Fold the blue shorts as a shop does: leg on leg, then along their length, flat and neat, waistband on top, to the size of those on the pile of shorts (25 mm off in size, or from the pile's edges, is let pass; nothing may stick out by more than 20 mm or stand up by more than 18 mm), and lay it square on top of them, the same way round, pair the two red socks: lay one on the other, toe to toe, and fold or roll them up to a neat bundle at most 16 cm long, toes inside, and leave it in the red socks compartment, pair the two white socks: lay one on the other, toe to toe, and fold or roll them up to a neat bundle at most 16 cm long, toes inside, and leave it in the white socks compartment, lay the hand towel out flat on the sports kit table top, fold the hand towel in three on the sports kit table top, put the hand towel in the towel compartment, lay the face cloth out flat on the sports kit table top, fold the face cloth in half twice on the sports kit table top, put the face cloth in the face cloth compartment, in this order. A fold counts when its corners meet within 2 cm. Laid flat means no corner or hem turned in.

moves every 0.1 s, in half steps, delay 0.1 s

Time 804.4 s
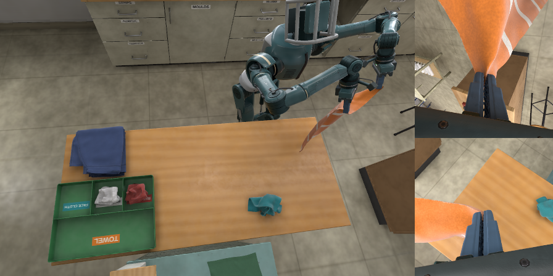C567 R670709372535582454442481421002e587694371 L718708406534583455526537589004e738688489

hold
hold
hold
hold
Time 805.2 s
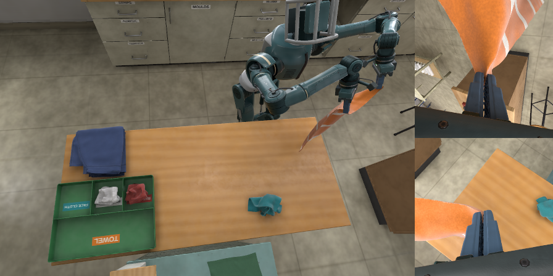C567 R670709372535582454442481421002e587694371 L718708406534583455526537589004e738688489

hold
hold
hold
hold
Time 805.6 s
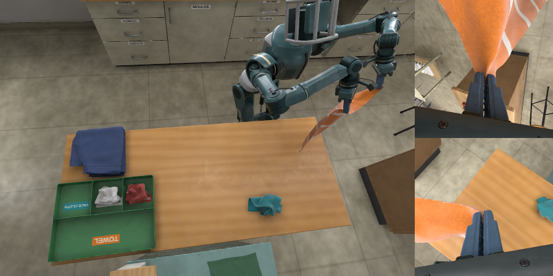C567 R670709372535582454442481421002e587694371 L718708406534583455526537589004e738688489

hold
hold
hold
hold
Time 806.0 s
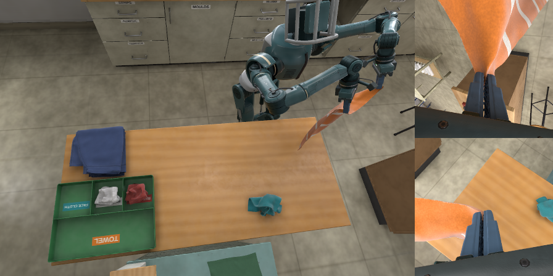C567 R670709372535582454442481421002e587694371 L718708406534583455526537589004e738688489

hold
hold
hold
hold
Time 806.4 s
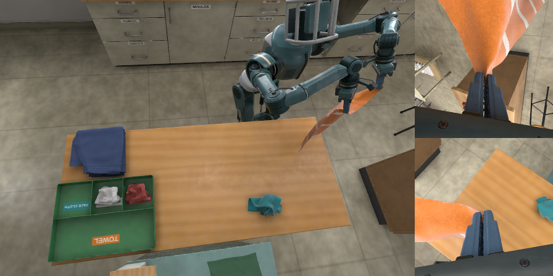C567 R670709372535582454442481421002e587694371 L718708406534583455526537589004e738688489

hold
hold
hold
hold
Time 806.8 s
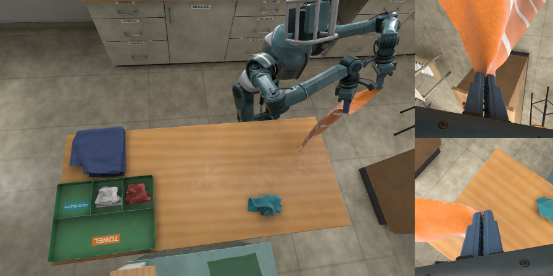C567 R670709372535582454442481421002e587694371 L718708406534583455526537589004e738688489

hold
hold
hold
hold
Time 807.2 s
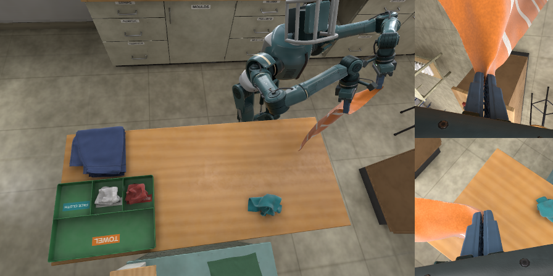C567 R670709372535582454442481421002e587694371 L718708406534583455526537589004e738688489

hold
hold
hold
hold
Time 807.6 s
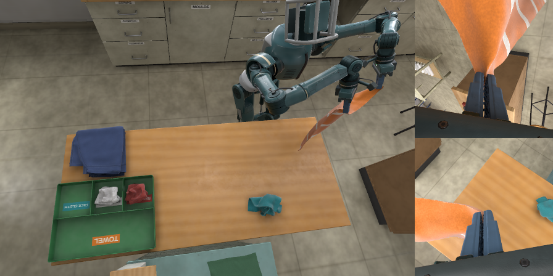C567 R670709372535582454442481421002e587694371 L718708406534583455526537589004e738688489

hold
hold
hold
hold
hold
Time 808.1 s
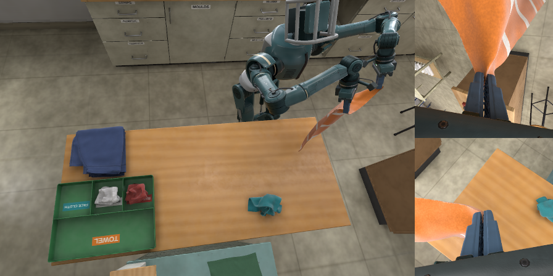C567 R670709372535582454442481421002e587694371 L718708406534583455526537589004e738688489

hold
hold
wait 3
B499499499
B498496498
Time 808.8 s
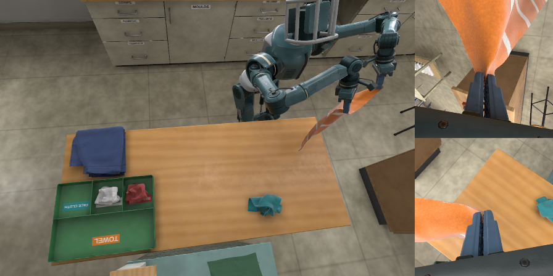C567 R670709372535582454442481421002e587694371 L718708406534583455526537589004e738688489

B496493496
B495490493
B493488491
B491485490
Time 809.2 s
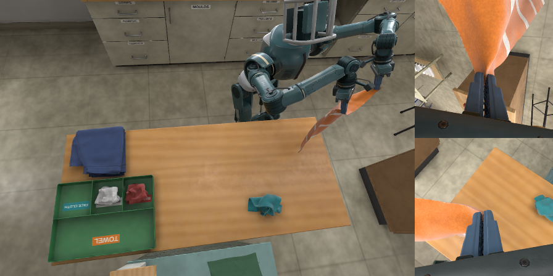C567 R666709371534582454441481422002e583694371 L714708405533583455527537589004e735688487

B489482488
B488479486
B486476485
B485474483
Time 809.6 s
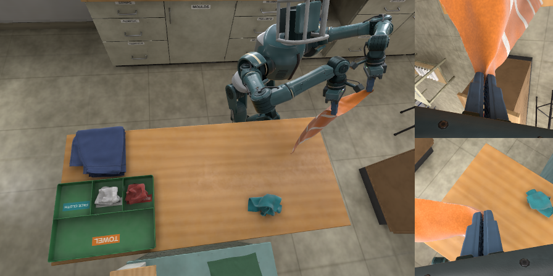C567 R653709369533582453438481424002e571694372 L703708401532583454530537588004e727688483

B484472481
B483471480
B481469479
B480467478
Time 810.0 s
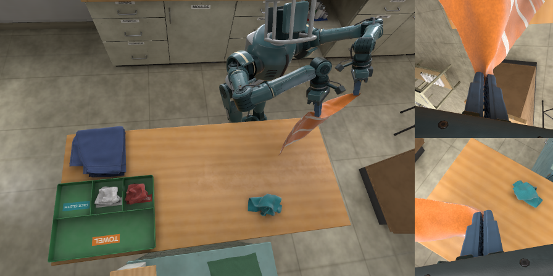C567 R634709366530582451434481427002e551694373 L685708395529583452535537586004e713688476

B479465477
B479464476
B478462475
B477462474
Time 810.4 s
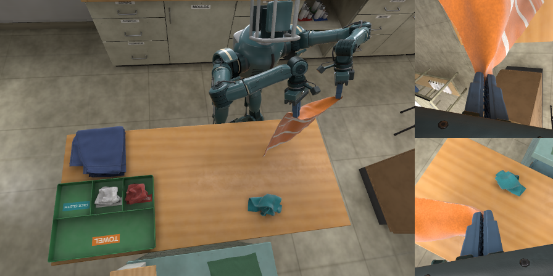C567 R609709364527582449429481432002e527694377 L662708389526583450540537583004e696688468

B476461473
B476460473
B476460474
B476460473
